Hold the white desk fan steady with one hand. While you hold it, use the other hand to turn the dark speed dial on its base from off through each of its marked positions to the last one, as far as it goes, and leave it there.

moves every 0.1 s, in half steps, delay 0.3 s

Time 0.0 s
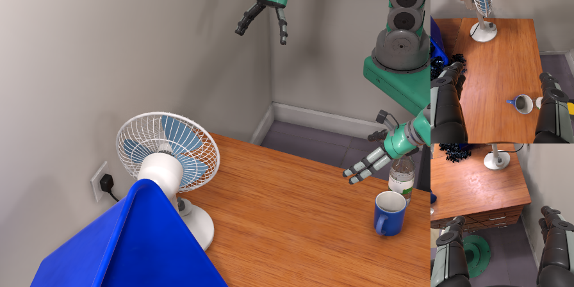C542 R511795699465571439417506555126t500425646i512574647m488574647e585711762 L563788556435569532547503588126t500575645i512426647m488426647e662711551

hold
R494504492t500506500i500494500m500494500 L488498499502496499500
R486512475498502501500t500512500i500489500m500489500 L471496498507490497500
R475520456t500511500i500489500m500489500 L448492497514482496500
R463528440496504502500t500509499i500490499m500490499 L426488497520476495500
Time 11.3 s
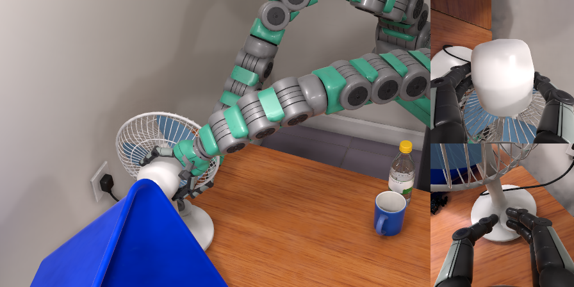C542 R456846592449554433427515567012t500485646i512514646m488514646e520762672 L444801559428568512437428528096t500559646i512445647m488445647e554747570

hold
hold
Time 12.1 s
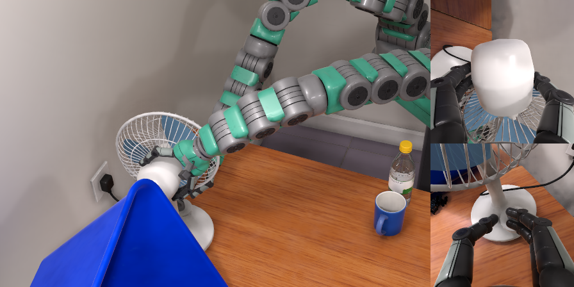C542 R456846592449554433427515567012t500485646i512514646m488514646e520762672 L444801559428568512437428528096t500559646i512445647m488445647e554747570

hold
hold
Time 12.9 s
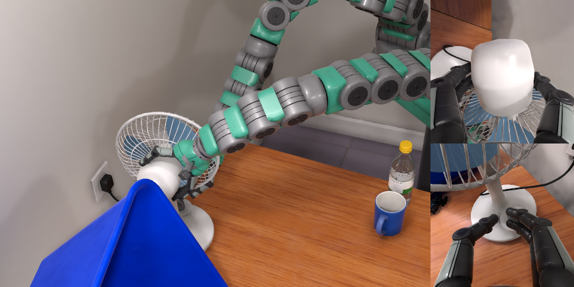C542 R456846592449554433427515567012t500485646i512514646m488514646e520762672 L444801559428568512437428528096t500559646i512445647m488445647e554747570

hold
hold
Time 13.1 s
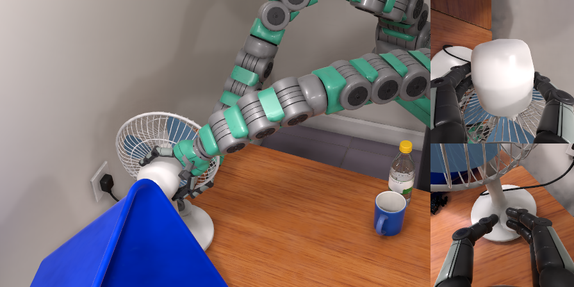C542 R456846592449554433427515567012t500485646i512514646m488514646e520762672 L444801559428568512437428528096t500559646i512445647m488445647e554747570

hold
hold
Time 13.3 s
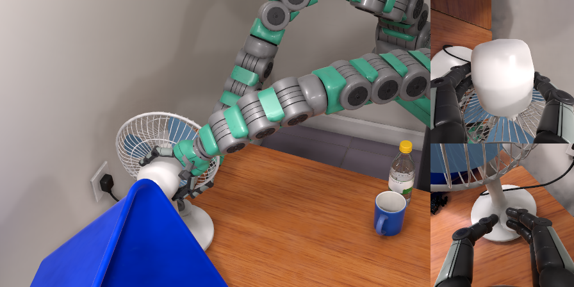C542 R456846592449554433427515567012t500485646i512514646m488514646e520762672 L444801559428568512437428528096t500559646i512445647m488445647e554747570

Lt500479501
R504496505t500494500i500506500m500506500 Lt500490501i500509501m500509501
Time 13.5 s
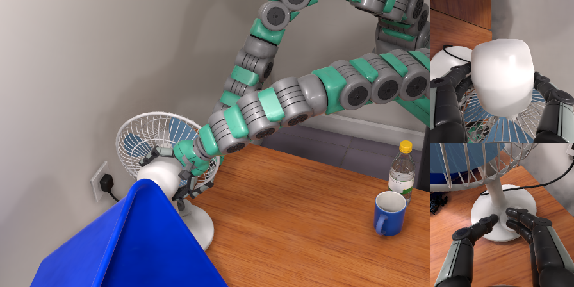C542 R456846592449554433427515567012t500485646i512514646m488514646e520762672 L444801559428568512437428528096t500559646i512445647m488445647e554747570

R509490511t500488500i500512500m500512500 Lt500501500i500499500m500499500
R515484519t500484500i500516500m500516500
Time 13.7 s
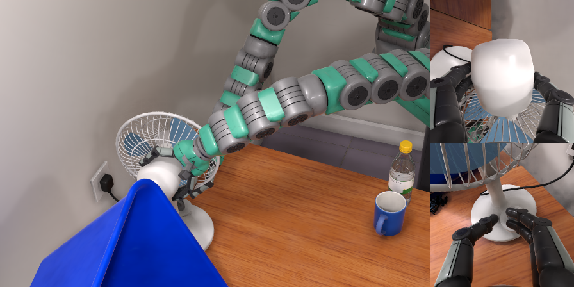C542 R456846592449555433427515567012t500485646i512514646m488514646e520762672 L444801559428568512437428528096t500559646i512445647m488445647e554747570

R520480524t500482500i500518500m500518500e508486541 Lt500502500i500499500m500499500
R522474525t500482500i500519500m500519500e503476540 Lt500502500i500499500m500499500
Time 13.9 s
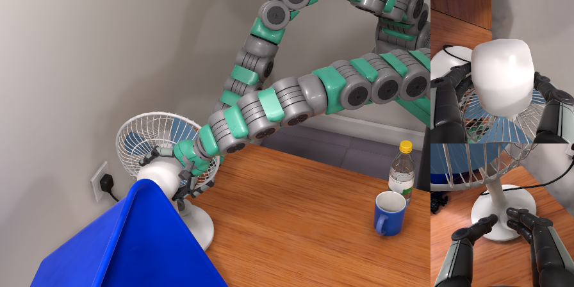C542 R457846593449555433427515567022t500480646i512519646m488519646e520762674 L444801559428568512437428528098t500559646i512444647m488444647e554747570

R521476528t500487500e499468536 L500498500t500503500i500498500m500498500
R521476530 L510490498t500507500i500491500m500491500
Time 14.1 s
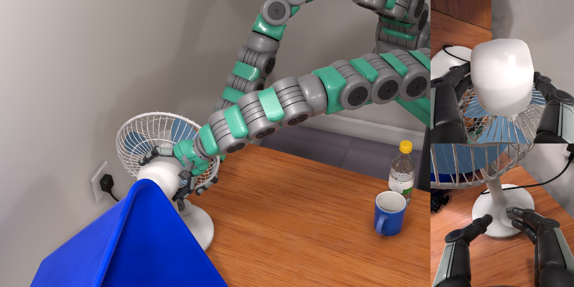C542 R459844596449554433428515567043t500469646i512529647m488529647e521761678 L444801559428568512437428528101t500560646i512442647m488442647e554747570

R523478531 L522480496t500511500i500487500m500486500
R522476529 L539464493t500511500i500488500
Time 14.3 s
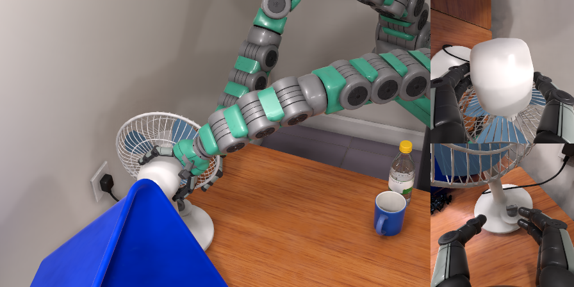C542 R461841598449554433428515567063t500459646i512539647m488539647e521758682 L444800559428568512437428528103t500562646i512441647m488442647e554747570

R524476529 L549454491i500492500m500492500
R521476528 L553448486i500497500m500497500
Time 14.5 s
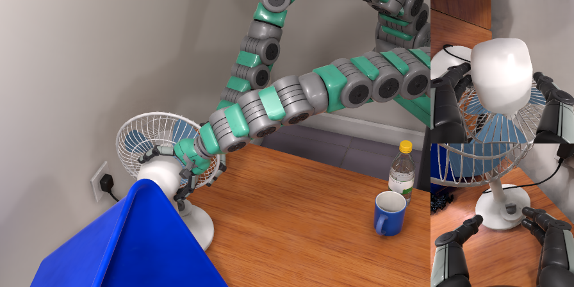C542 R463839602449554434428514568068t500457646i512542647m488542647e522755685 L446799559428568512437428528117t500568646i512433647m488434647e556744570

R520476528 L553452486
R521478530 L552450485
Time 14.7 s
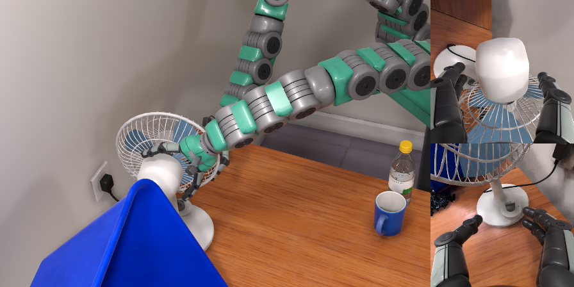C542 R466836605449554434428515568069t500457646i512542647m488542647e522751688 L451794558427567512437427528126t500574646i512427646m488427647e561737571

R521476528 L554454484
R519474527 L553450482
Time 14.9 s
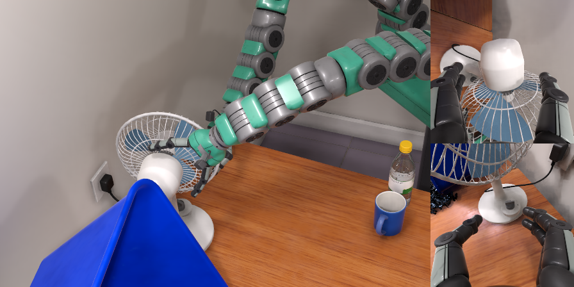C542 R468834607449554433428515567069t500457646i512542647m488542647e523748690 L456789557427567511437427528126t500575646i512426646m488426647e566730571

R519476527 L552454483
R517484523 L544462486
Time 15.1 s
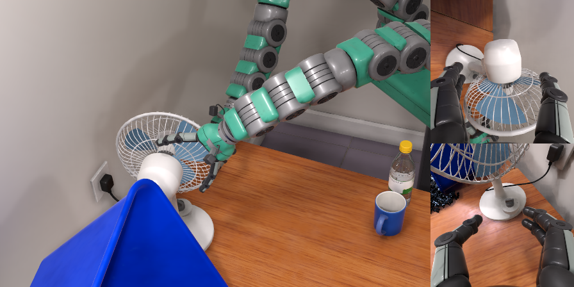C542 R471831611449554433428514567069t500457646i512542647m488542647e525746693 L463782555427567512437427528126t500575646i512426647m488426647e570725570

R512490516 L533472489
R507494510 L515486493
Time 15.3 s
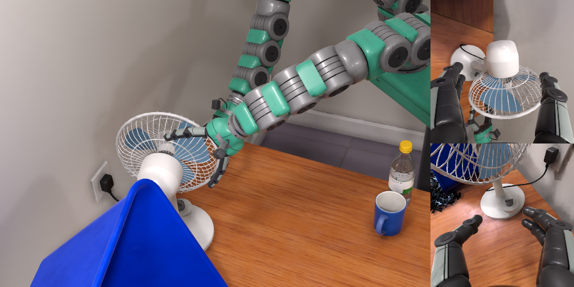C542 R472829613449554433428515567069t500457646i512542647m488542647e526743696 L467779553427568512437427528126t500575646i512426647m488426647e575720570

R502498504
hold
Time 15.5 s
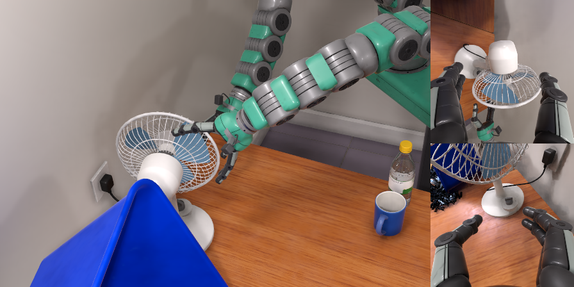C542 R474828615449554433427515567069t500457646i512542647m488542647e527742698 L472775552427568512437428528126t500575646i512426647m488426647e579717569

L500500500
hold
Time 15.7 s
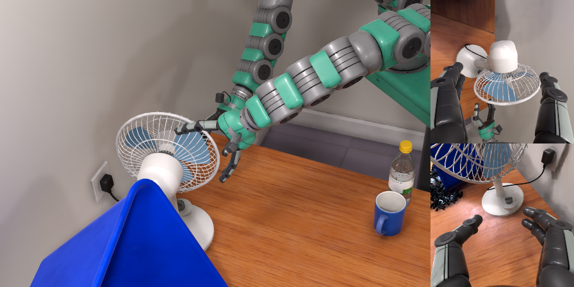C542 R474827616449554433427515567069t500457646i512542647m488542647e528741699 L472775552428568512437428528126t500575646i512426647m488426647e579716569

hold
hold
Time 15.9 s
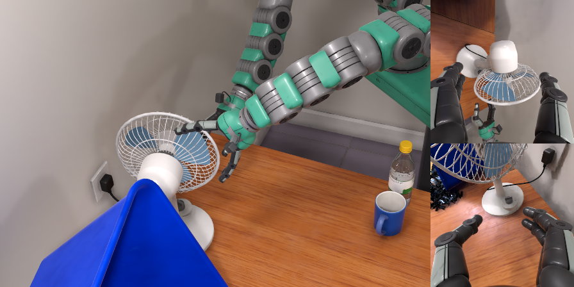C542 R474828616449555433427515567069t500457646i512542647m488542647e527742699 L472775552428568512437428528126t500575646i512426647m488426647e579716569

hold
hold
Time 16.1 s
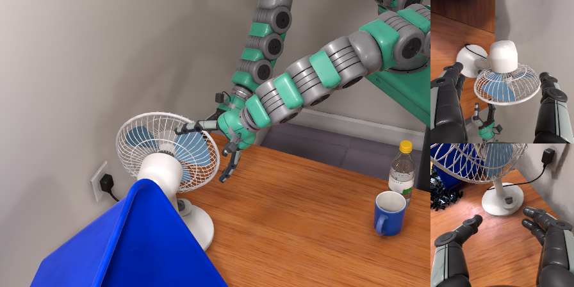C542 R474827616449555433427515567069t500457646i512542647m488542647e527742699 L472775552428568512437428528126t500575646i512426647m488426647e579716569

hold
hold
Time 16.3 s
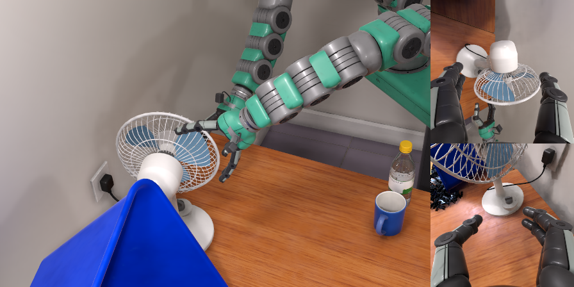C542 R474827616449554433427515567069t500457646i512542647m488542647e527742699 L472775552428568512437428528126t500575646i512426647m488426647e579716569

hold
hold
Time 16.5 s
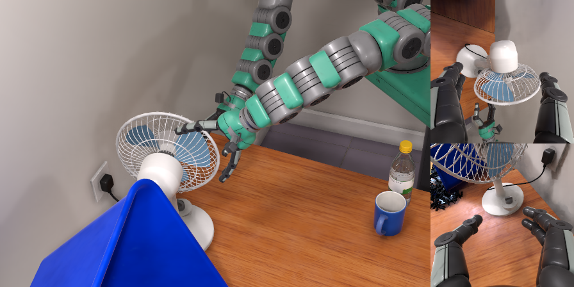C542 R474827615449554433427515567069t500457646i512542647m488542647e527742699 L472775552428568512437428528126t500575646i512426647m488426647e579716569

hold
hold
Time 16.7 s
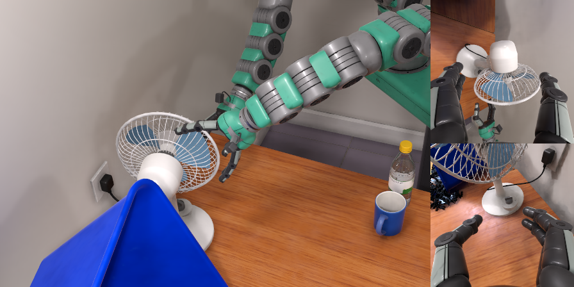C542 R474827616449555433427515567069t500457646i512542647m488542647e527742699 L472775552428568512437428528126t500575646i512426647m488426647e579716569

hold
hold
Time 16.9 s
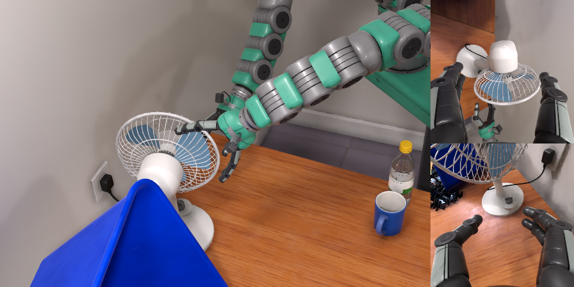C542 R474827616449554433427515567069t500457646i512542647m488542647e527742699 L472775552428568512437428528126t500575646i512426647m488426647e579716569

hold
hold
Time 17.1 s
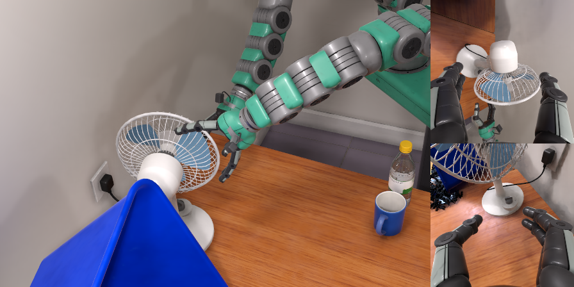C542 R474827616449554433427515567069t500457646i512542647m488542647e527742699 L472775552428568512437428528126t500575646i512426647m488426647e579716569

hold
hold
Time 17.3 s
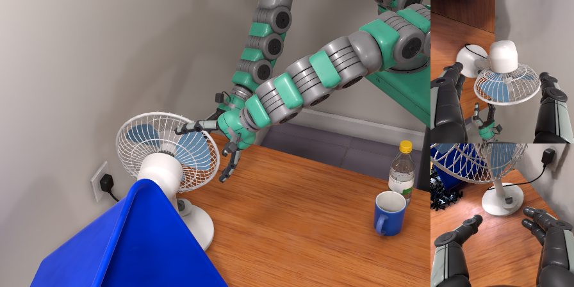C542 R474827616449555433427515567069t500457646i512542647m488542647e527742699 L472775552428568512437428528126t500575646i512426647m488426647e579716569

hold
hold
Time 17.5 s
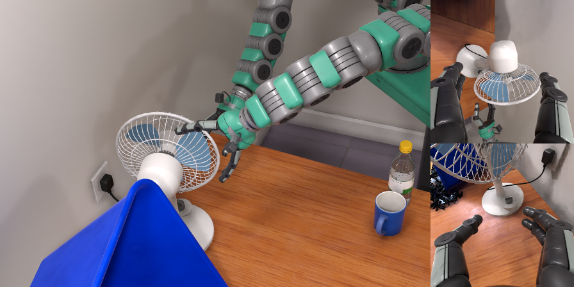C542 R474827616449554433427515567069t500457646i512542647m488542647e527742699 L472775552428568512437428528126t500575646i512426647m488426647e579716569

hold
hold
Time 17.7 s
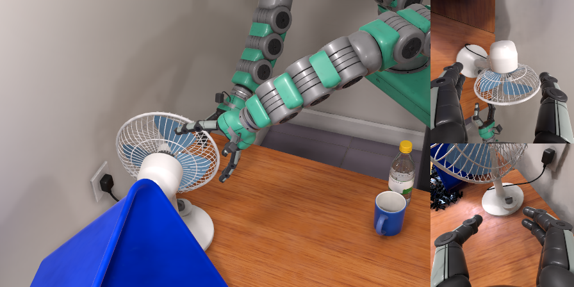C542 R474827616449554433427515567069t500457646i512542647m488542647e527742699 L472775552428568512437428528126t500575646i512426647m488426647e579716569

done
